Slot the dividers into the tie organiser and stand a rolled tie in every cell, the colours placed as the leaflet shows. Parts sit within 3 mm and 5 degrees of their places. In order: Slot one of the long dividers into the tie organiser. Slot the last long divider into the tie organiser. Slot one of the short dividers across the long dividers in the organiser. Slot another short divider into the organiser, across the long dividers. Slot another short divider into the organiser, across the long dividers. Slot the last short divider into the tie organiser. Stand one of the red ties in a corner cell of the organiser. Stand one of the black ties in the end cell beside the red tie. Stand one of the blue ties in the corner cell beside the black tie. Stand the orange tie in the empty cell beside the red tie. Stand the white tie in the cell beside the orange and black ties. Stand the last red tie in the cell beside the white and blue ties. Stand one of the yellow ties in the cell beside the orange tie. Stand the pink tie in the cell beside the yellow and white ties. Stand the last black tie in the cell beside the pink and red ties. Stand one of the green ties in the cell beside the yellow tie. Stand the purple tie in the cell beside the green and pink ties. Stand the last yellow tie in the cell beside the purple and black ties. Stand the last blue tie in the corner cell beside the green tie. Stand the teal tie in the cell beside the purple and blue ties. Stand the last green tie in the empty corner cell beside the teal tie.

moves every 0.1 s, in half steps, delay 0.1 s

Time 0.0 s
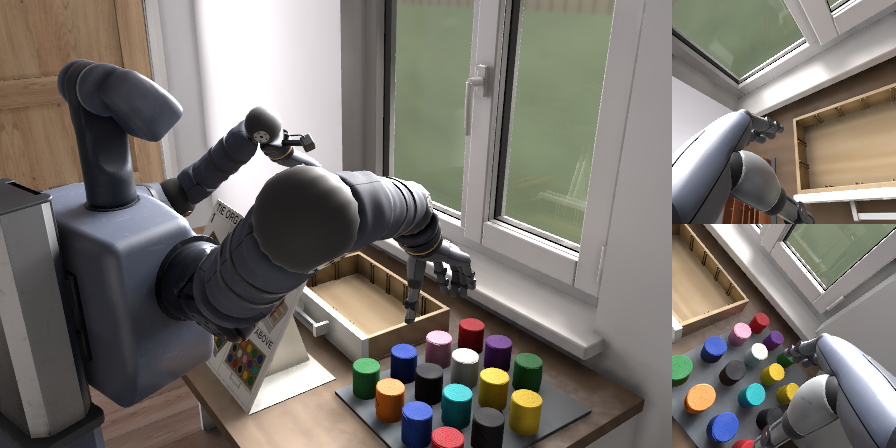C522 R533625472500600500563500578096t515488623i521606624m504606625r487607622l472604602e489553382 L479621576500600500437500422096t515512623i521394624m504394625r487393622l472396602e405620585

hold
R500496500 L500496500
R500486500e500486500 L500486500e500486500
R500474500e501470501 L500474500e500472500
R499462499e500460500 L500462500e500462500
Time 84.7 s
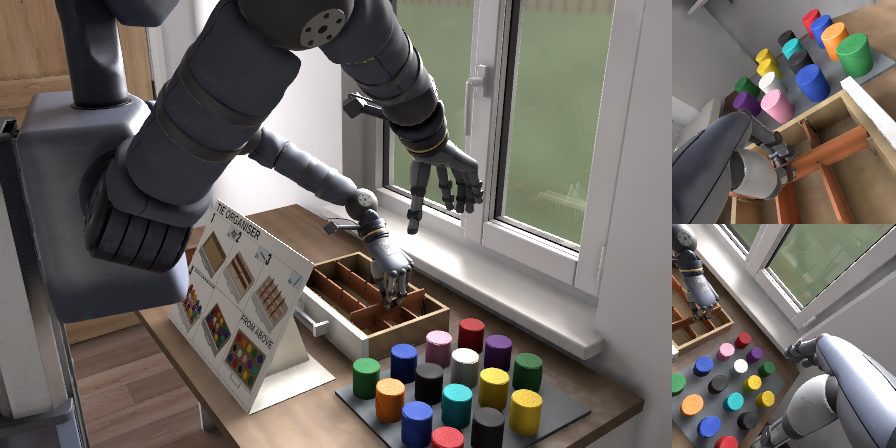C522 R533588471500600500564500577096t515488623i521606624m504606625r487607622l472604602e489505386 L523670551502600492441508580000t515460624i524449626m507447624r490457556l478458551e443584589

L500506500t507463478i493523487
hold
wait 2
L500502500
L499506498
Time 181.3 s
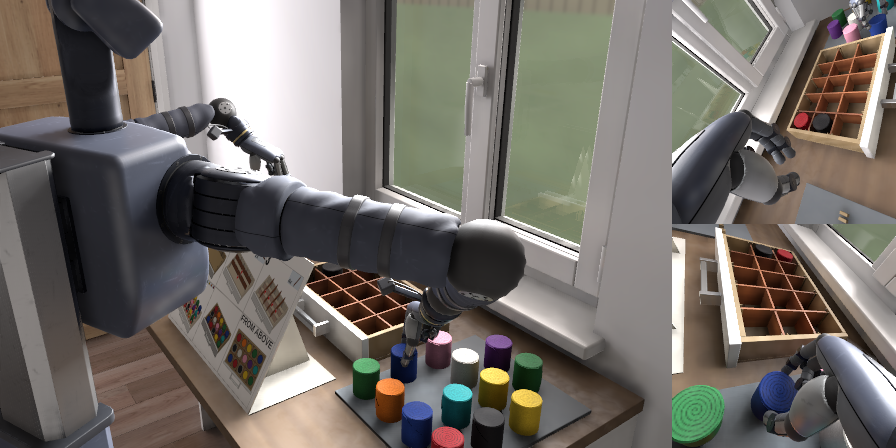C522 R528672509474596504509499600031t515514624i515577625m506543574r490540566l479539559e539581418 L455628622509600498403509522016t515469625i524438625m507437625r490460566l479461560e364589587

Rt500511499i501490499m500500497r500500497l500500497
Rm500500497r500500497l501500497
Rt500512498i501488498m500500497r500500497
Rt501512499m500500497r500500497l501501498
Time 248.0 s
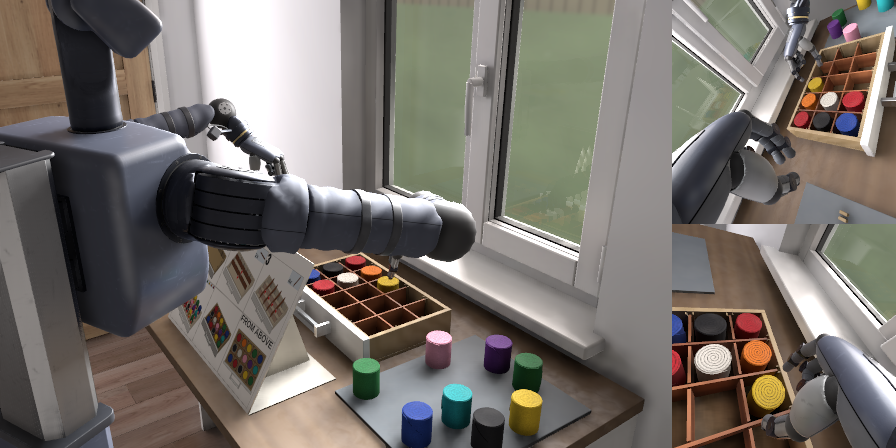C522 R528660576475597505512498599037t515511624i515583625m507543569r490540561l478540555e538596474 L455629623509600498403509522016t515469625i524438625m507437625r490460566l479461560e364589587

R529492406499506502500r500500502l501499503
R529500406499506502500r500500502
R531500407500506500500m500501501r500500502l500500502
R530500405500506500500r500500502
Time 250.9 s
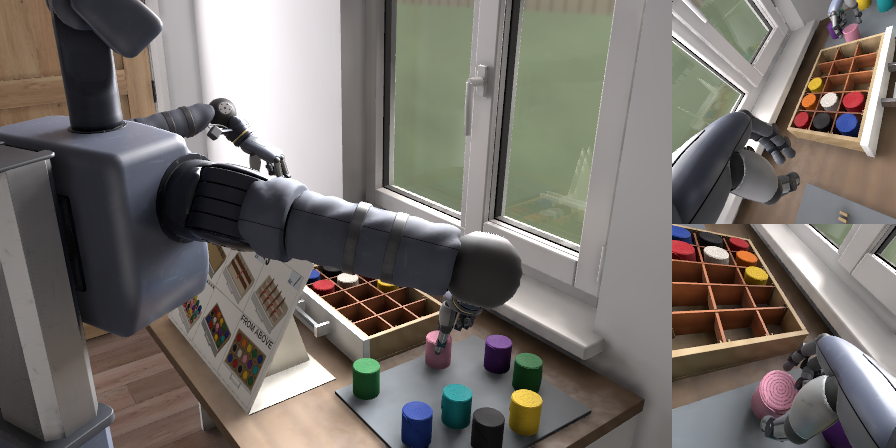C522 R546672520475597507522498598041t515509624i515585625m507544574r490540566l479539560e540587424 L455628622509600498403509522016t515469625i524438625m507437625r490460566l479461560e364589587

Ri500495500
Rt500504500i500495500
Rt500503500i500495500
Rt500503500i500495500
Rt500501500i500498500
Rt501506499i501494499m500500499r500500499l500500499
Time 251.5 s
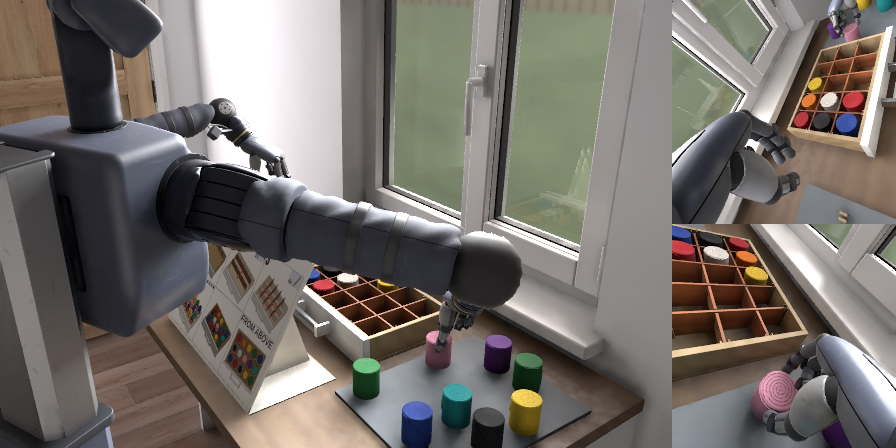C522 R546672520475597507522498598031t515515624i515577625m507544574r490540566l479539559e540587424 L455628622509600498403509522016t515469625i524438625m507437625r490460566l479461560e364589587

Rt501511499i502490499m500500497r500500497l501500497
Rt501511499i502489499
Rt500512499i501488499m500500497r500500497l501500497
Rm500500497r500500497
Rm500500497l500500498
Rt501512498i501488498m500500497r500500497l500500498
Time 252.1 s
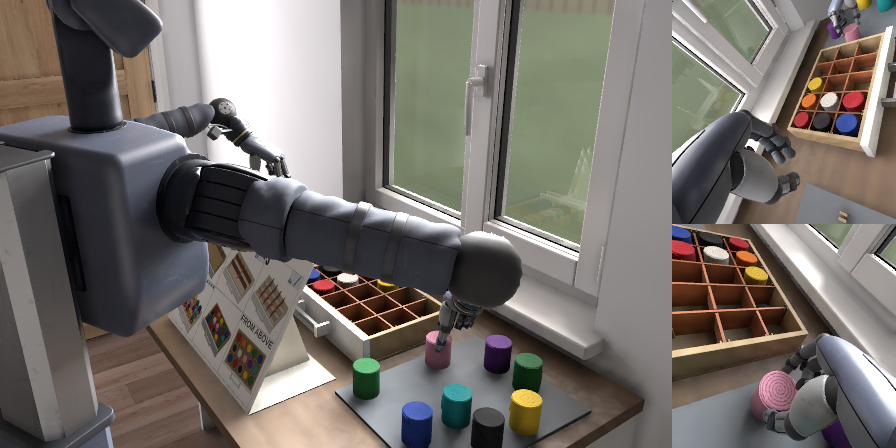C522 R546672520475597507522498598029t515516624i515577626m507544570r490540562l479539556e540587424 L455628622509600498403509522016t515469625i524438625m507437625r490460566l479461560e364589587

hold
R500496500m500500497r500501497l500501498
R499480502
R499458502m500500497l500501498
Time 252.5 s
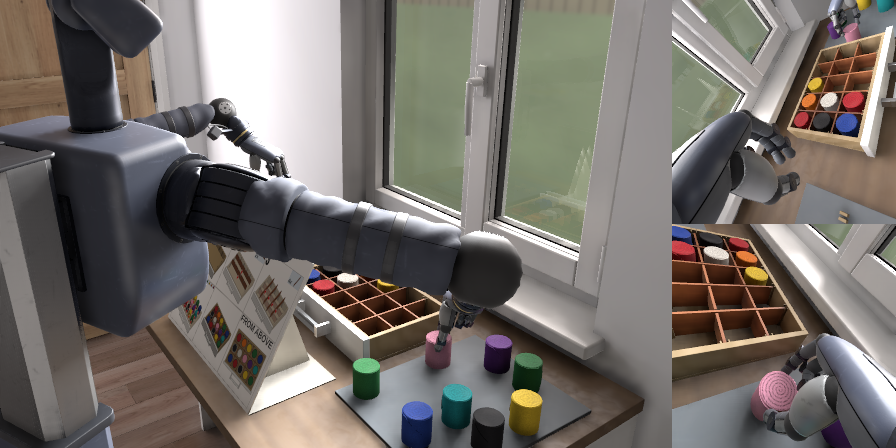C522 R546671520475597507522499598029t515516624i515577626m507544566r490541558l479540553e540587424 L455628622509600498403509522016t515469625i524438625m507437625r490460566l479461560e364589587

R498434499m500501498r499501498
R496416503
R482422524
R468440549m500500499r500502499l500501499
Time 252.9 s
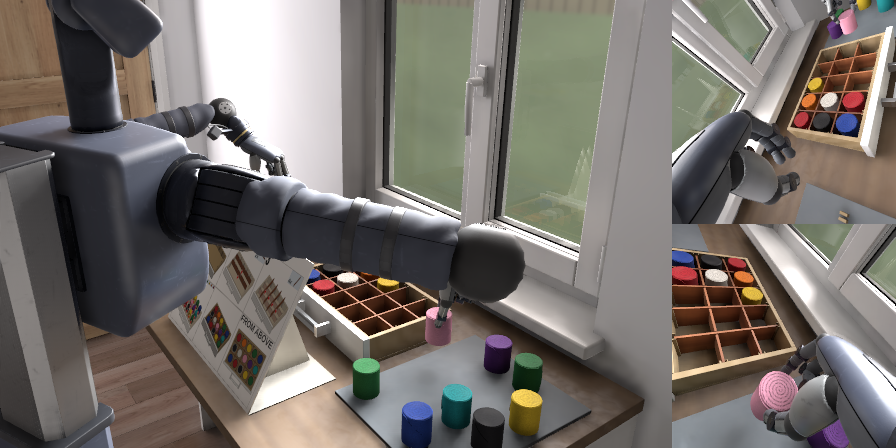C522 R546656520475597507522498597030t515516624i515576626m507545563r490541556l479541552e539583420 L455628622509600498403509522016t515469625i524438625m507437625r490460566l479461560e364589587

R457468568e514504545
R454488575
R450498577
R449500575
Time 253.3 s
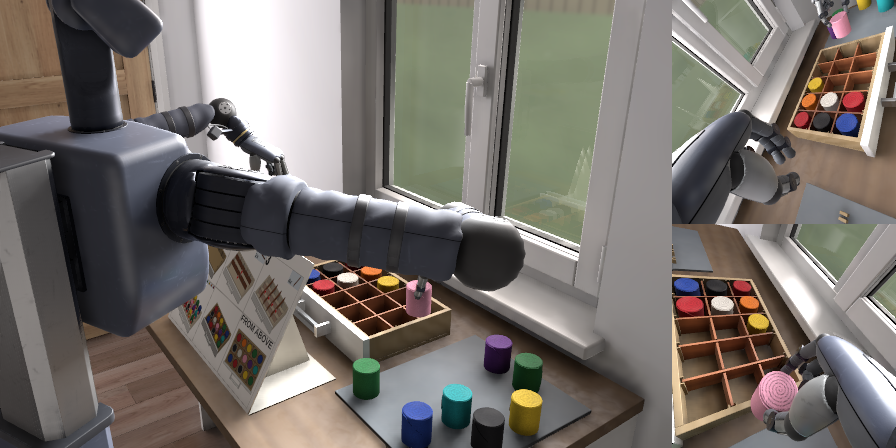C522 R536650535475597507522499598030t515516624i515576626m507545562r490543556l478542551e542584429 L455629622509600498403509522016t515469625i524438625m507437625r490460566l479461560e364589587

R449500575500502500500
R448502576
R447504578
R447502578e496514580
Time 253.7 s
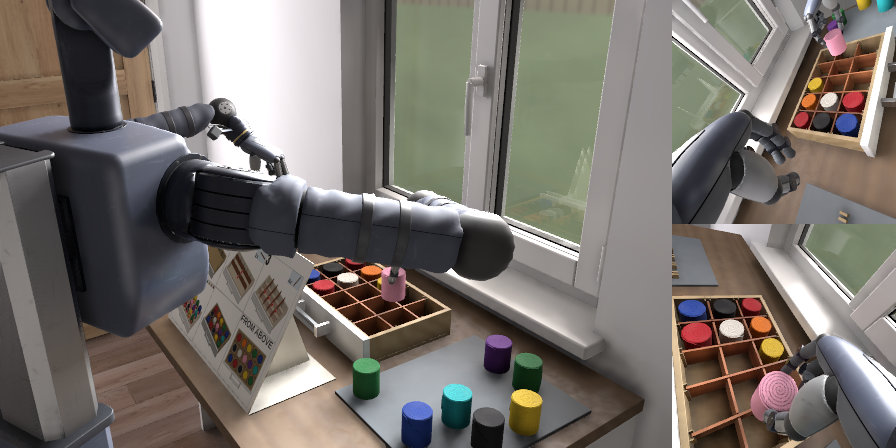C522 R525651552475597507523499597030t515516624i515576626m507545562r490543556l478542551e543588445 L455628622509600498403509522016t515469625i524438625m507437625r490460566l479461560e364589587

R448500576e492512580
R451500571e486514575
R463508555501502498500e486514558
R475518536
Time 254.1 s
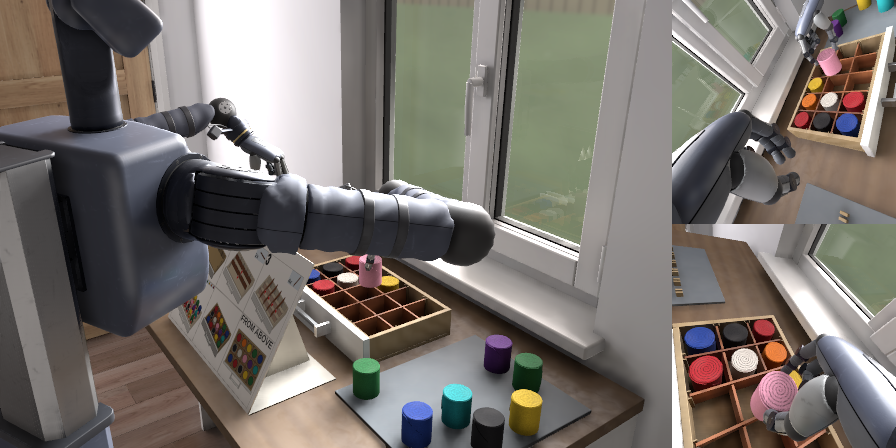C522 R514651569475597507523499597030t515516624i515576626m507545562r490543556l478542551e542592463 L455628623509600498403509522016t515469625i524438625m507437625r490460566l479461560e364589587

R488534516
R495546504502500501500
R500554500
R500552500
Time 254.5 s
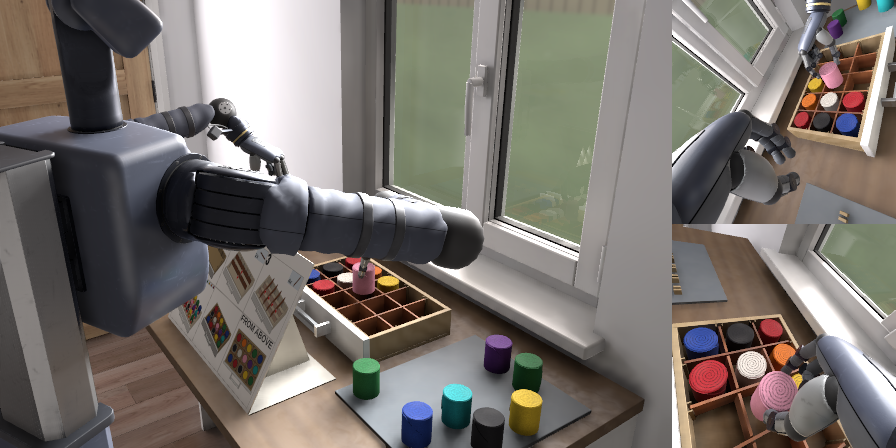C522 R511660572475597507523499597030t515516624i515576626m507545562r490543556l478542551e539596469 L455628622509600498403509522016t515469625i524438625m507437625r490460566l479461560e364589587

R500542500
R500530500
R500516500
R500504500
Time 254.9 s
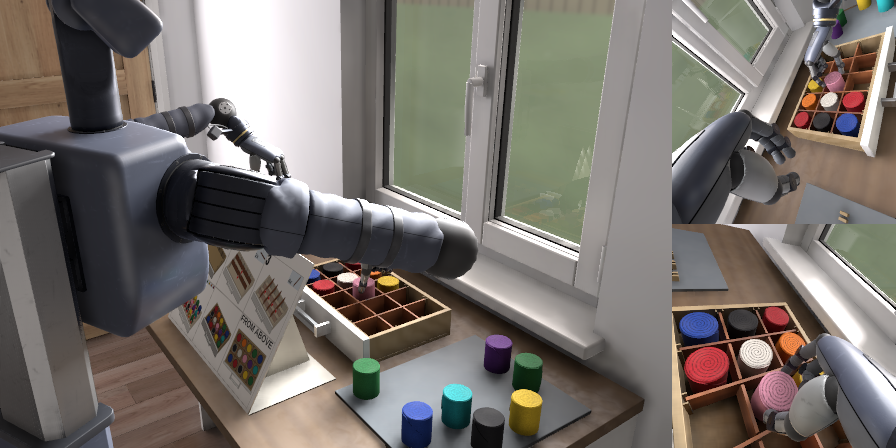C522 R511668572475597508523498597030t515516624i515576626m507545562r490543556l478542551e538601470 L455628622509600498403509522016t515469625i524438625m507437625r490460566l479461560e364589587

hold
hold
R499504497
R499510497
R501514498
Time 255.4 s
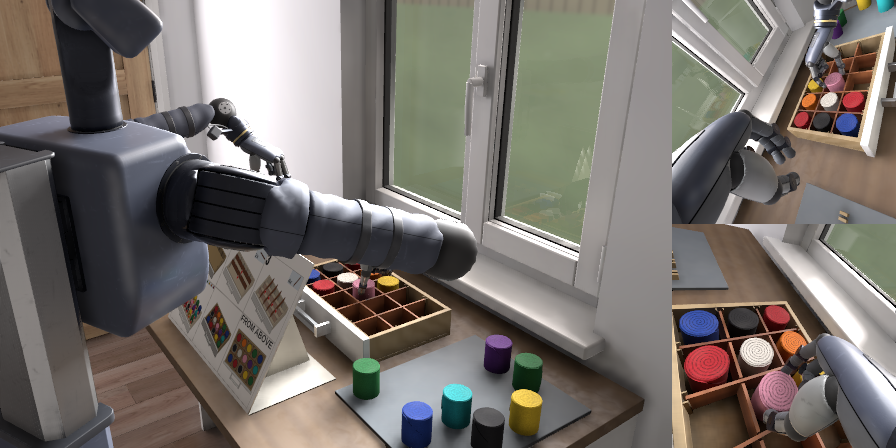C522 R511669572475597508523498597030t515516624i515576626m507545562r490543556l478542551e537601470 L455628622509600498403509522016t515469625i524438625m507437625r490460566l479461560e364589587

R500514500
R498510499
R498506499
R500502500
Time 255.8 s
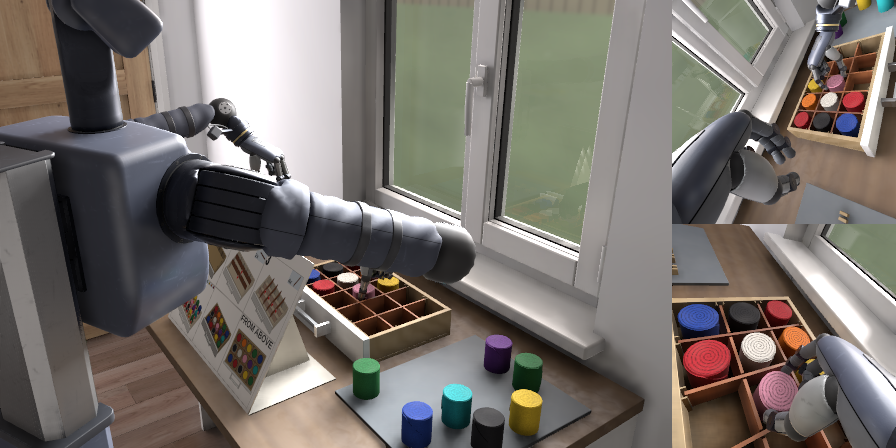C522 R511672572475597508523498597030t515516624i515576626m507545562r490543556l478542551e537603470 L455628622509600498403509522016t515469625i524438625m507437625r490460566l479461560e364589587

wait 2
Rt500506499i500494499
Rt499500500i500499500
Rt500499500i500501500
Rt500498500i500503500
Rt500497500i500504500
Rt500496500i500504500
Rt500498500m500499502r500499502l500499501
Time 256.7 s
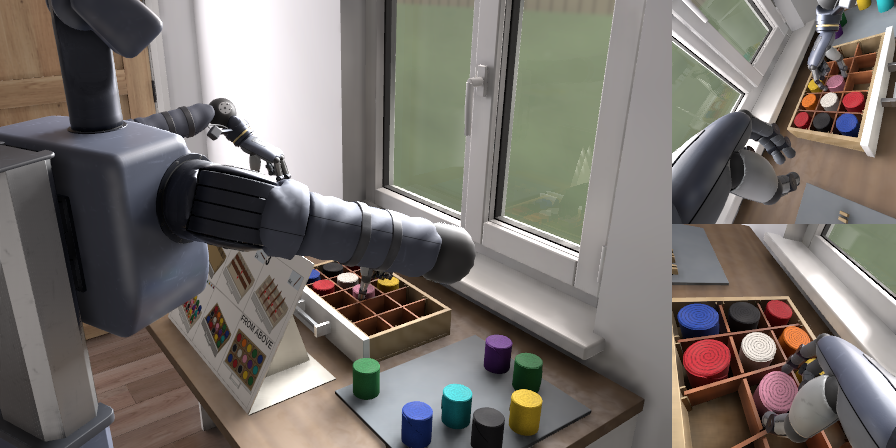C522 R511672572475597508523498597035t515513624i515581626m507545562r490543556l478542551e537603470 L455628622509600498403509522016t515469625i524438625m507437625r490460566l479461560e364589587

Rm500499506r500498504l500498504
Rr500499503l500499503
Rm500500504r500500503l500500503
Rr500500502l501500502
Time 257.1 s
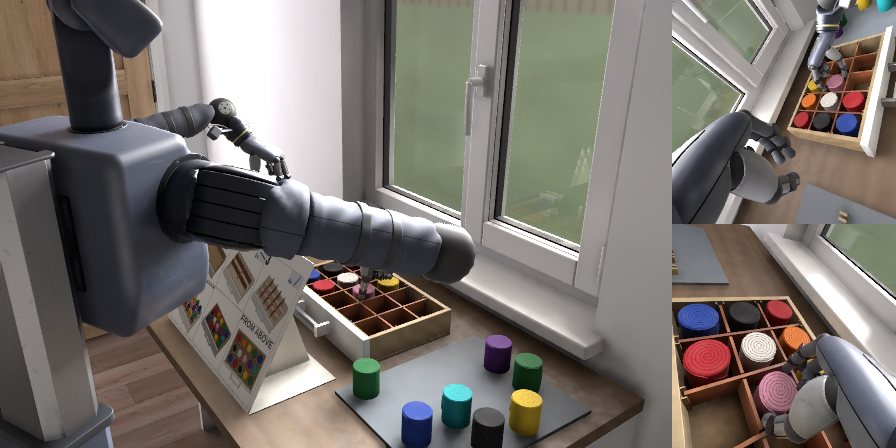C522 R511672572475597508523498597037t515511624i515582626m507544568r490542559l478540554e537603470 L455628622509600498403509522016t515469625i524438625m507437625r490460566l479461560e364589587

hold
hold
R500490500
R500476500e506482501
R500462500m500500502r500500502l500500501
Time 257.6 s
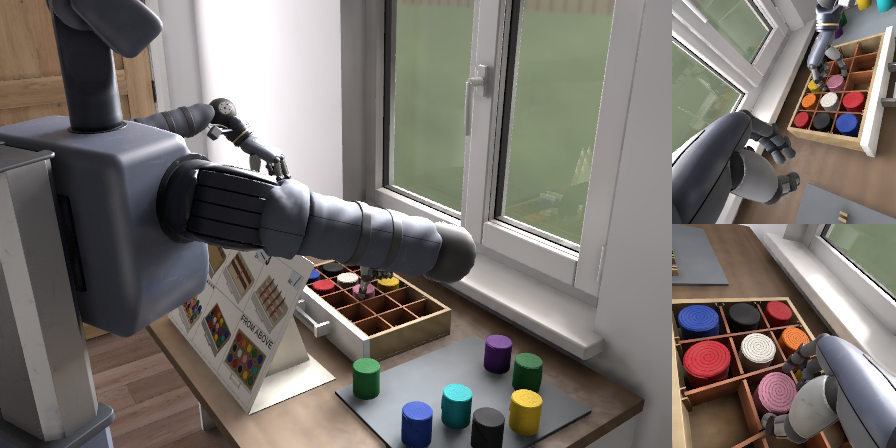C522 R511670572475597508523498597037t515511624i515582626m507544569r490541561l479540556e537602470 L455628622509600498403509522016t515469625i524438625m507437625r490460566l479461560e364589587

R502454492m500500504l500499502
R514446467r500500502l500499503
R526448437m500500503r500500502
R533468416500502500500r500500502
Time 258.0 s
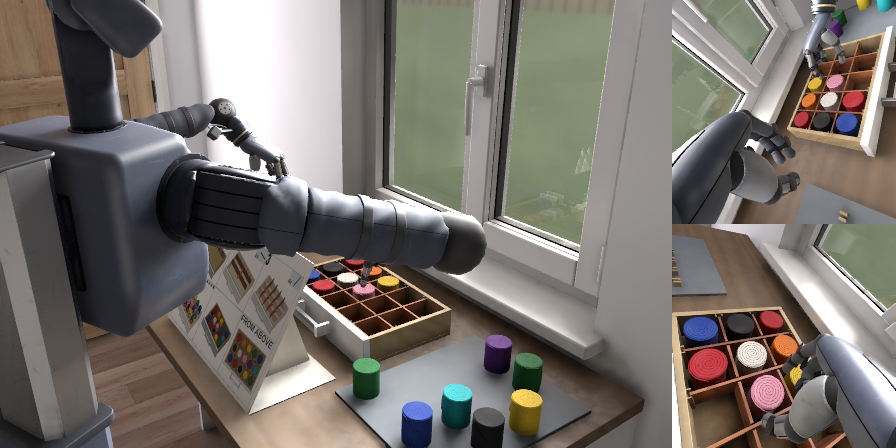C522 R513660567475597508524498597037t515511624i515582626m507544573r490541563l478539558e540597466 L455629623509600498403509522016t515469625i524438625m507437625r490460566l479461560e364589587

R536490408l500500501
R536500408499502502500r500499501
R536500410500502500500r500499501
R537502409500502500500
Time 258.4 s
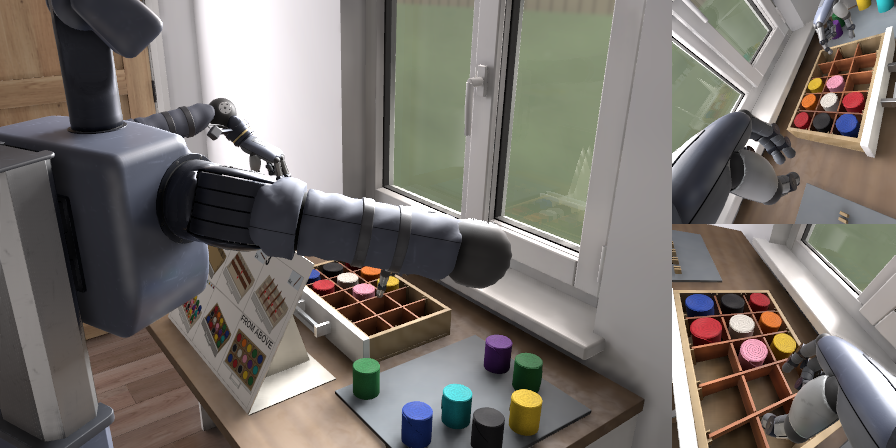C522 R521657547476597509526498597037t515511624i515582626m507544574r490541565l478539559e543592446 L455628622509600498403509522016t515469625i524438625m507437625r490460566l479461560e364589587

R538502407499504502500
R539502405
R542502404498502499500
R541500406498502499500
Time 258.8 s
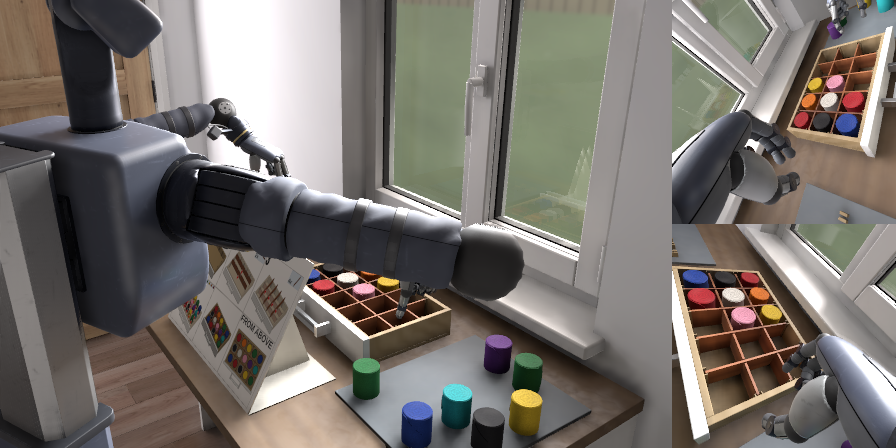C522 R530658526476597509528498596037t515511624i515582626m507544574r490540566l478539559e541585426 L455628622509600498403509522016t515469625i524438625m507437625r490460566l479461560e364589587

R538498407499504502500
R537498406
R536498403500502500500
R538498404500502500500
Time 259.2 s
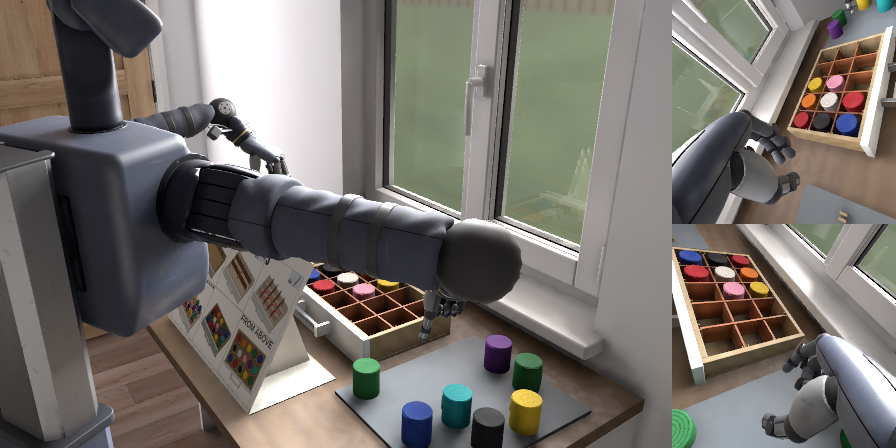C522 R539657505476597509530498595037t515511624i515582626m507544574r490540566l478539559e535577409 L455628622509600498403509522016t515469625i524438625m507437625r490460566l479461560e364589587

R538500407500502500500e462472445
R537500409500504500500e460482448
R537502406
R538502404499502502500
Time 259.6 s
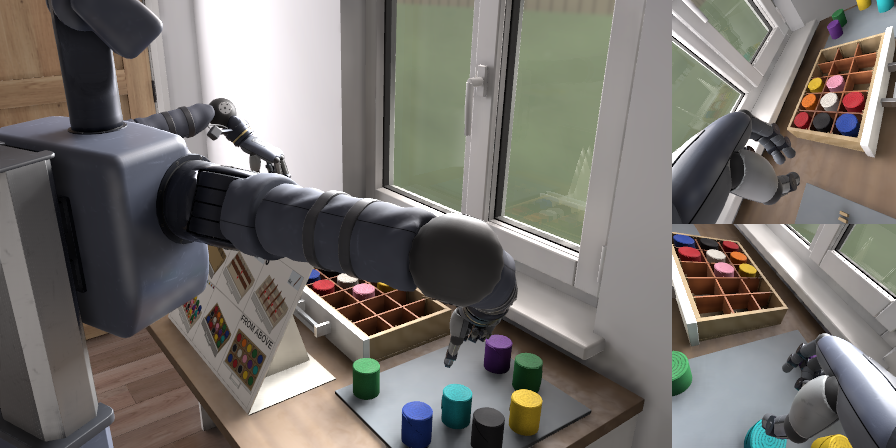C522 R547657484476597510533498594037t515511624i515582626m507544574r490540566l478539559e526570396 L455628622509600498403509522016t515469625i524438625m507437625r490460566l479461560e364589587

R539502405500502500500
R540506408500502500500
R537514418
R523530451
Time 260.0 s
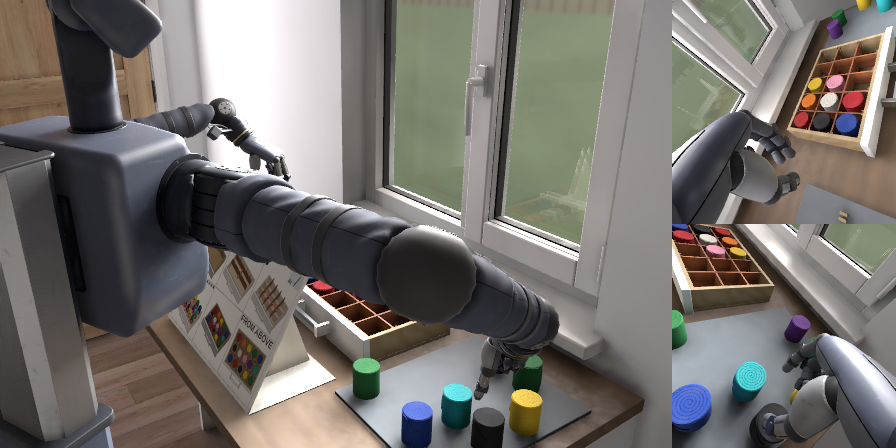C522 R556658464476596511535498594037t515511624i515582626m507544574r490540566l478539559e517569387 L455628622509600498403509522016t515469625i524438625m507437625r490460566l479461560e364589587

R509542484498500499500
R502528501
hold
R500500500
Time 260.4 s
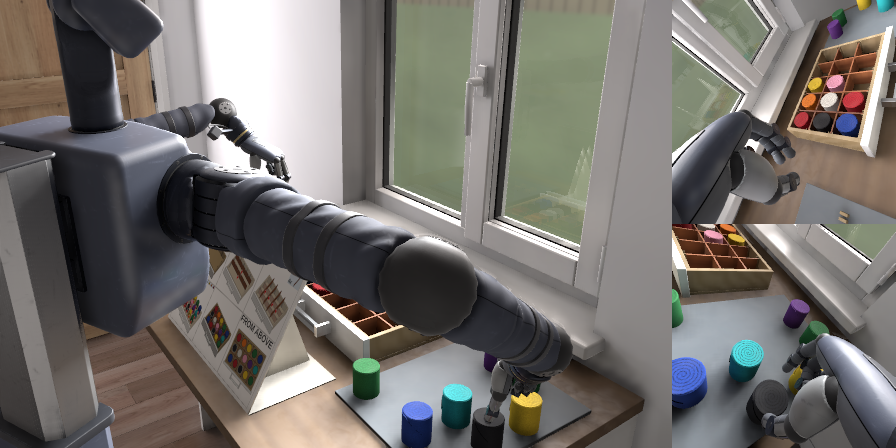C522 R558665460476597511534498594037t515511624i515582626m507544574r490540566l478539559e518572387 L455629622509600498403509522016t515469625i524438625m507437625r490460566l479461560e364589587

hold
R500502500t500497500i500503500
R498508499
R498516499
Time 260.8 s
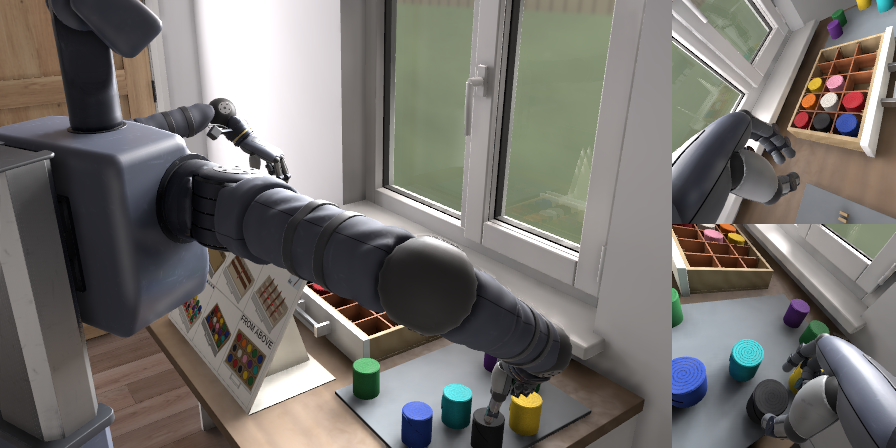C522 R558665460476597510534498594039t515510624i515584626m507544574r490540566l478539559e518572387 L455628622509600498403509522016t515469625i524438625m507437625r490460566l479461560e364589587

R498522499
R498524499
R501522498
R501518498
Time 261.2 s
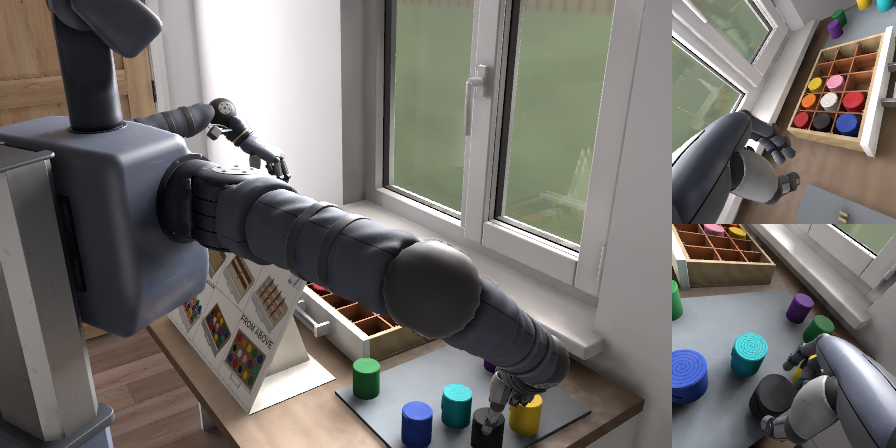C522 R557670459476597510534498594041t515509624i515585626m507544574r490540566l478539559e519574388 L455628622509600498403509522016t515469625i524438625m507437625r490460566l479461560e364589587

hold
hold
R498500499
hold
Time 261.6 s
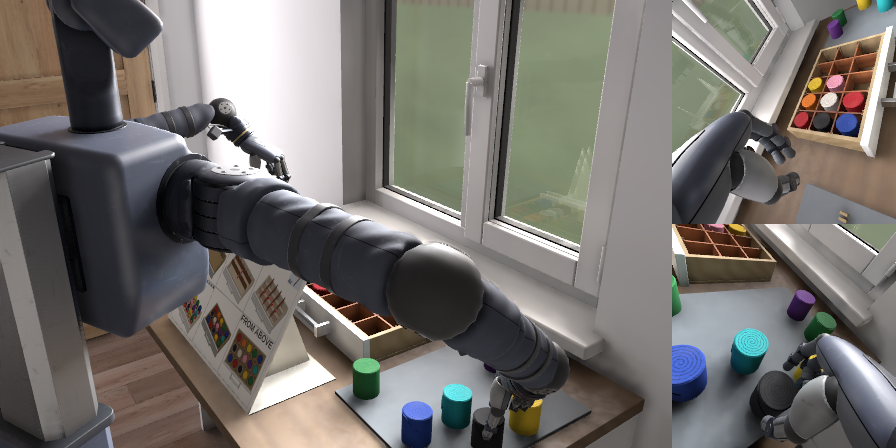C522 R558671459476597510534498594041t515509624i515585626m507544574r490540566l478539559e520575389 L455628622509600498403509522016t515469625i524438625m507437625r490460566l479461560e364589587

Rt500505500i500496500
Rt500506500
Ri500496500
Rt500504500i500495500
Rt500503500i500495500
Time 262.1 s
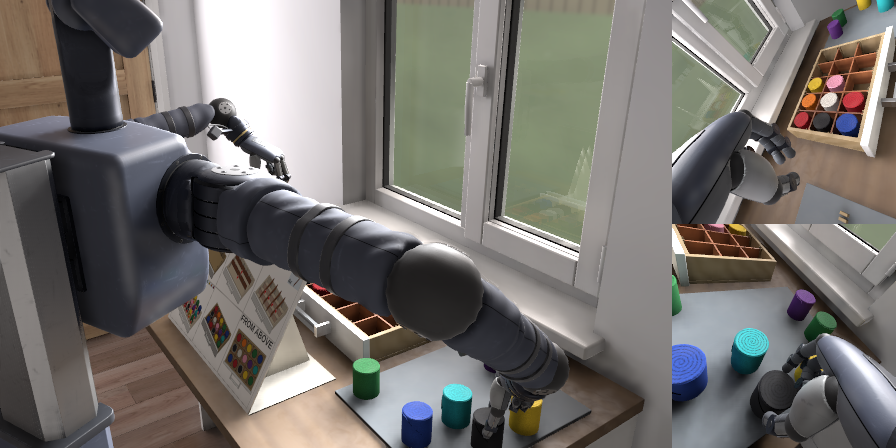C522 R558672459476597510534498594033t515514624i515581626m507544574r490540566l478539559e520575389 L455628622509600498403509522016t515469625i524438625m507437625r490460566l479461560e364589587

Rt500503500i500495500
Rt500501500i500498500
Rt501505499i501494499m500500499r500500499l501500499
Rt501510499i501490499m500500497r500500497l501500497
Rt501511499i501489499
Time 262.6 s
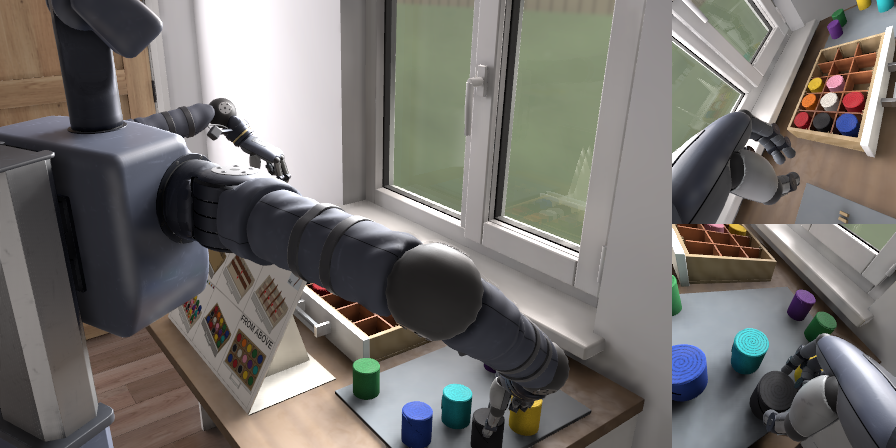C522 R558672459476597510534498594030t515515624i515577625m507544573r490540565l479539559e520575389 L455628622509600498403509522016t515469625i524438625m507437625r490460566l479461560e364589587

Rt501513498i501488498m500500497r500500497l501500497
R500496500m500500497r500500497l501501498
R500480500m500500497l500501498
R500460500m500500497r500500497l500500498
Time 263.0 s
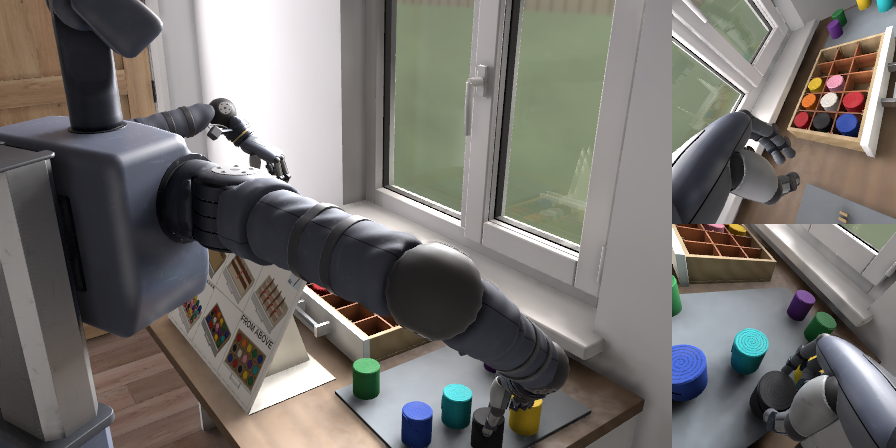C522 R558671459476597510534498594029t515516624i515577625m507544569r490540561l479540555e520575389 L455628622509600498403509522016t515469625i524438625m507437625r490460566l479461560e364589587

R499436502m500500497l500500498
R497422505t500512499m500500497r500501497l500501498
R486426524
R474440547m500501498l500501499
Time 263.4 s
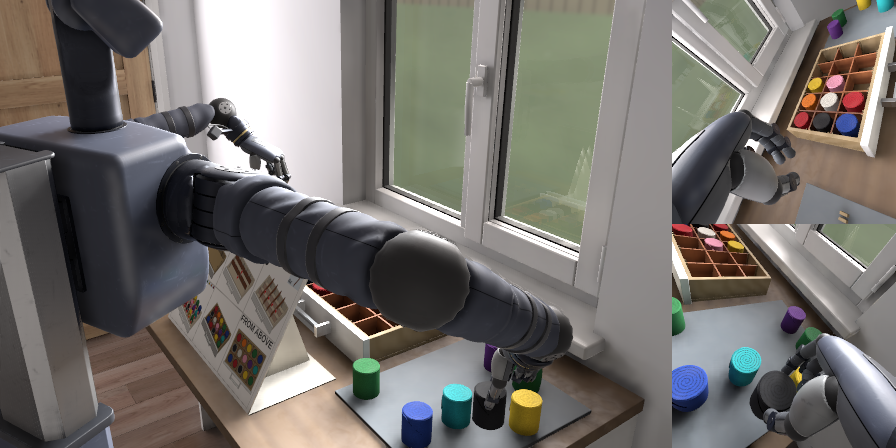C522 R557657460477597510535498594029t515516624i515577625m507544565r490541558l479540552e515570385 L455628622509600498403509522016t515469625i524438625m507437625r490460566l479461560e364589587

R464468565500498500500m500501498r499501499l500501499
R458490575500494500500
R458500580502494501500
R457502577502494501500r500501499
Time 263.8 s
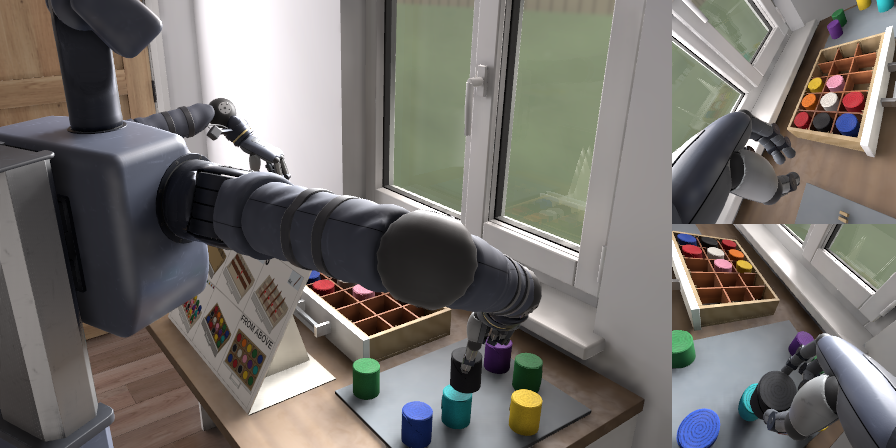C522 R549650475477597510532498595030t514516624i515577625m507545563r490542557l478542551e517566387 L455628622509600498403509522016t515469625i524438625m507437625r490460566l479461560e364589587

R455500576500494500500
R454500578500494500500
R454500578502494501500
R454500578502494501500
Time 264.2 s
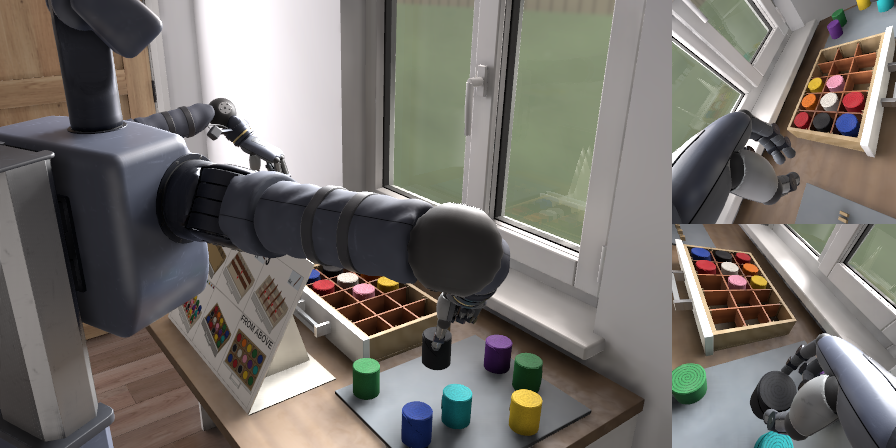C522 R539651492476597509527498596030t514516624i515577625m507545563r490543556l478542551e526567396 L455628622509600498403509522016t515469625i524438625m507437625r490460566l479461560e364589587

R457498577500496500500
R459498578500496500500
R458500580500494500500
R456502579500494500500
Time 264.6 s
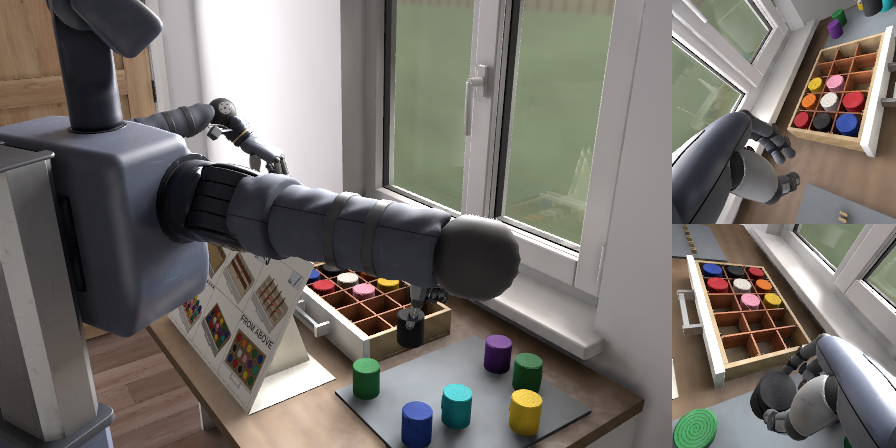C522 R529651509475597508523498597030t514516624i515577625m507545563r490543556l478542551e533574406 L455628622509600498403509522016t515469625i524438625m507437625r490460566l479461560e364589587

R457502577500496500500
R457500577500496500500e525534569
R454498578501494498500
R453496577501494498500
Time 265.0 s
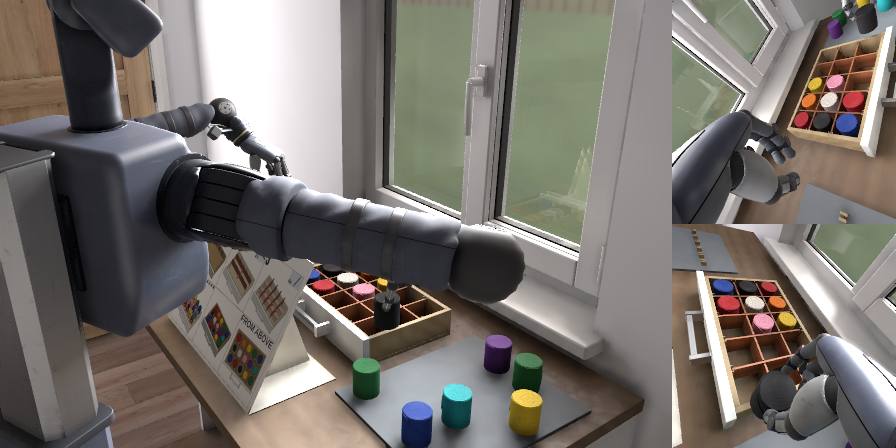C522 R520651527475597506519499598030t514516624i515577625m507545563r490543556l478542551e540584421 L455628622509600498403509522016t515469625i524438625m507437625r490460566l479461560e364589587

R453498577500494500500
R456498579500494500500
R455500576500494500500
R454502575501494498500e499524584
